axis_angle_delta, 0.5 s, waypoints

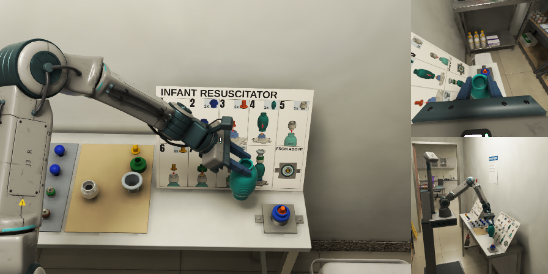R 455 -437 218, -5 -76 -65, -100 7 -1, 34. Camera -250 -291 1188, 63 -4 -77, -2 -100 4

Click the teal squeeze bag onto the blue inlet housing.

position: -2.9 -10.5 -1.3; rotation: 0.00 0.01 -1.00 8.2; gripper: 2.4
